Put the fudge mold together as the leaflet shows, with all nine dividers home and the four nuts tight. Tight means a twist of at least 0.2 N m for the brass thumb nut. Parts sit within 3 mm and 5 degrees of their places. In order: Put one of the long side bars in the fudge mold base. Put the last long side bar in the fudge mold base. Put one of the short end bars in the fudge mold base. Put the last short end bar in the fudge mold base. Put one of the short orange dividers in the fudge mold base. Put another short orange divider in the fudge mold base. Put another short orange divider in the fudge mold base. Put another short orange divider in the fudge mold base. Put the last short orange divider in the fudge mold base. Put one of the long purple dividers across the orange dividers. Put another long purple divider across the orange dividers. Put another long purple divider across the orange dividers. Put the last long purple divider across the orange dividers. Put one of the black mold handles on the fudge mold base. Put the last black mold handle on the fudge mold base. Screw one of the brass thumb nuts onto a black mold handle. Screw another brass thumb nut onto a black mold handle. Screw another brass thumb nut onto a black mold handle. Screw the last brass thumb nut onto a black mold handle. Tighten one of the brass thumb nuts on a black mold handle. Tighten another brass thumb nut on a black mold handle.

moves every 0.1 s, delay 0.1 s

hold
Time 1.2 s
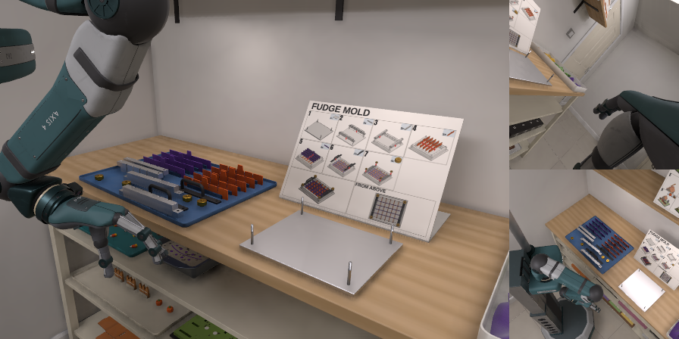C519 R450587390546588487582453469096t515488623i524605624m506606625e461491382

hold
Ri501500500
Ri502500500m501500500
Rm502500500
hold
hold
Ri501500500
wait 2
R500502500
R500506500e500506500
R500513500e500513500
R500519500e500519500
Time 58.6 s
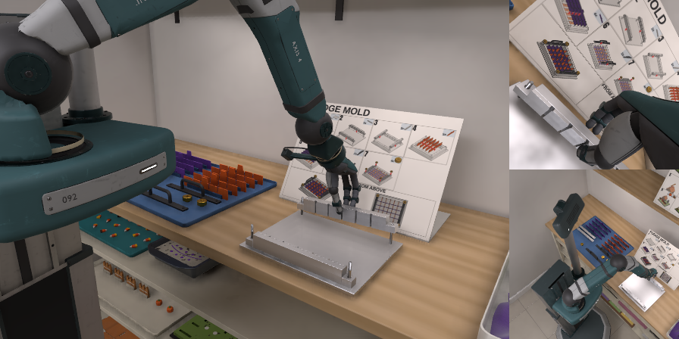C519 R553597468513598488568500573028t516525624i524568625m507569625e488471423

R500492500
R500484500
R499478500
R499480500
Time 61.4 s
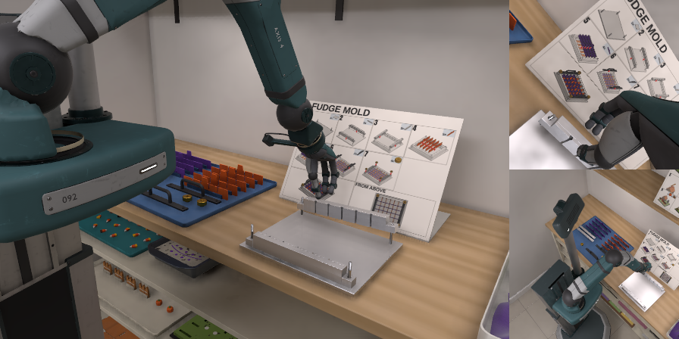C519 R541592477511599491565500576026t516526624i524567626m507568625e482466426

R500515500
R500518500
R500515500t499504500i500494500m500495500
R500509500
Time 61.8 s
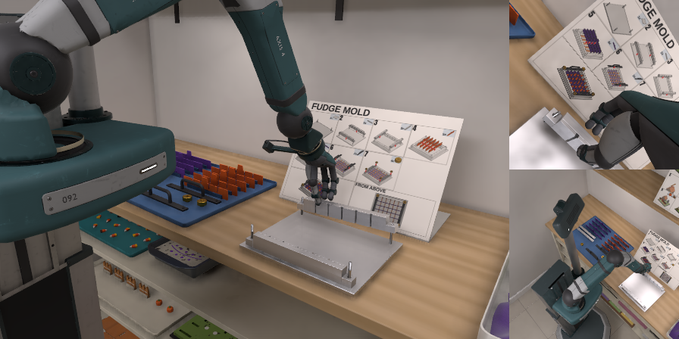C519 R541597477511599491565500576026t516526624i524567626m507568625e484470428

R500504500i500493500m500494500
Rt500504500i500499499m500494499
R500499500m500494499
Rt500504500m500495500
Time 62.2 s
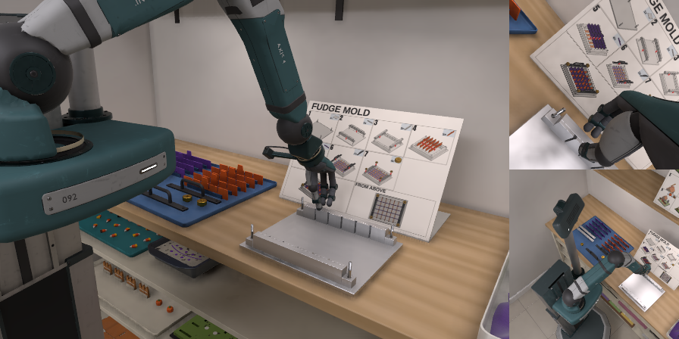C519 R541599477511599491565500576015t515531624i524561625m507560625e484471428

Rt500504500m500496500
Rt500504500i500501500m500496500
Rt500504500m500495500
Rt500504500m500495500
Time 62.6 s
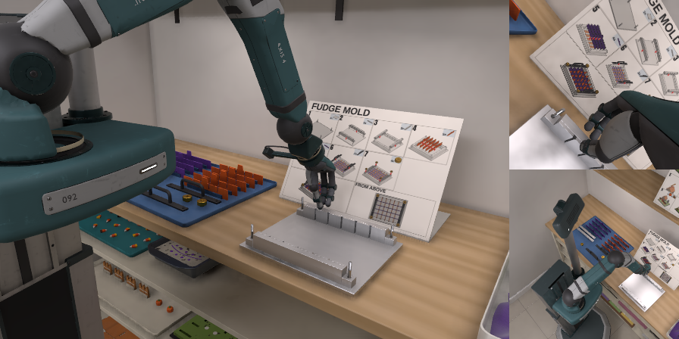C519 R541599477511599491565500576009t515535624i524563625m507555625e484471428

Rt500504500i500501500
Rt500504500
R500501500t500504500
Rt500504500i500501500
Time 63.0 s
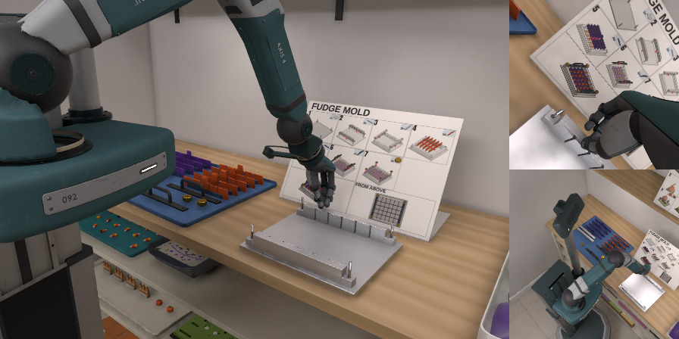C519 R541599477511599491565500576003t515540624i524564625m507551625e484471428

Rt501508497i499496499m499495498
Rt500503500i500498500m500499500
Ri500497501
Ri500498501
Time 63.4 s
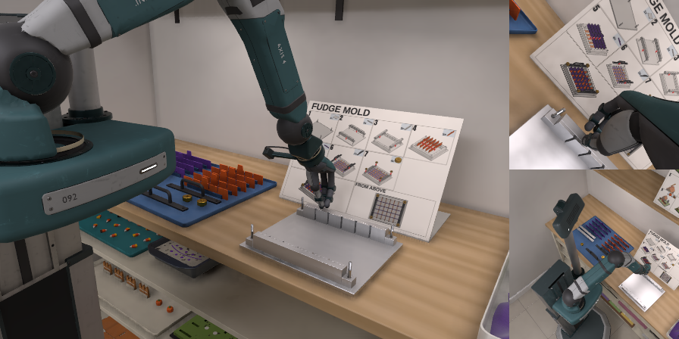C519 R541599477511599491565500576000t516542624i523562625m506551625e484471428

R500499500i500496501
Ri500494500
Ri500494500
Ri500493499
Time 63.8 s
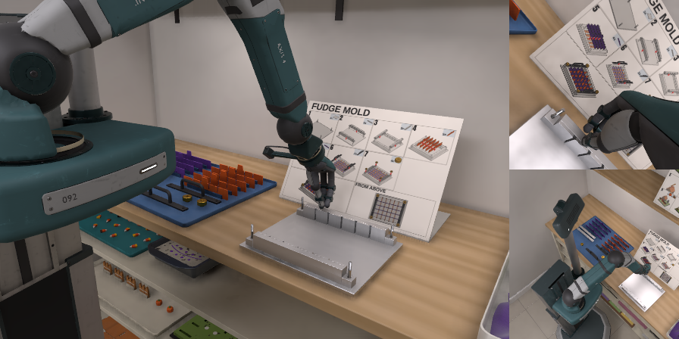C519 R541599477511599491565500576000t516542625i524557626m507551626e484471428

Rt500504499i500497499m499498499
Rt501514494i499494497m499493496
Rt502524489i498491495m498489493
Rt503527487i497488495m499487493
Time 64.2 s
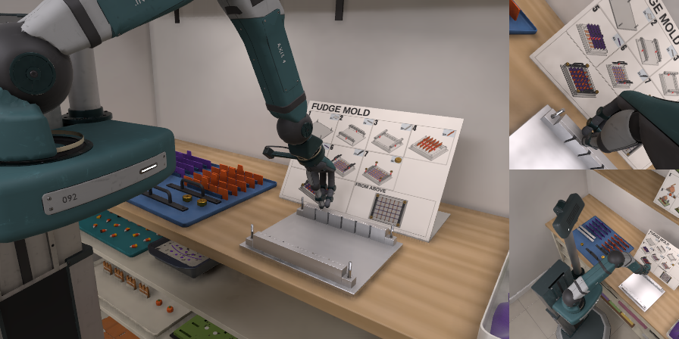C519 R541599477511599491565500576000t516545624i524553625m506550625e484471428

Ri497489495m499488493
Rt503520489m501493496
Rt503517491
hold
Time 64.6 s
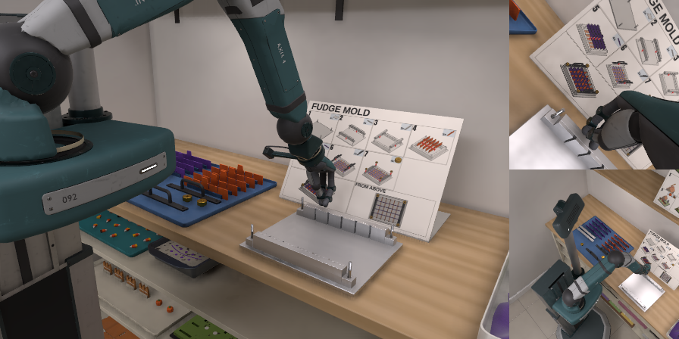C519 R541599477511599491565500576000t517553621i525555625m506541620e484471428

hold
R500499501
R500498501
R500496500
R500496500
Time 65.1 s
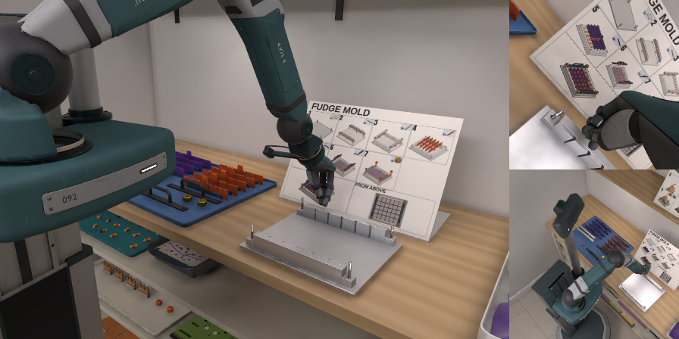C519 R542598477511599491565500576000t517553621i525555625m506541620e484471428

R499498500
R498500500
hold
R499500498
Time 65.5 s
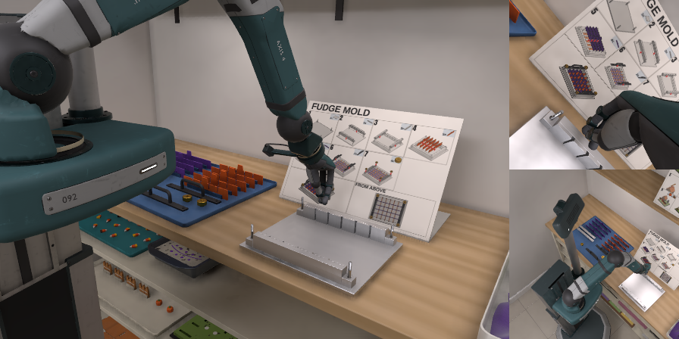C519 R541598477511599491565500576000t517553621i525555625m506541620e484470428

R501500498
hold
R502500500
R501500501
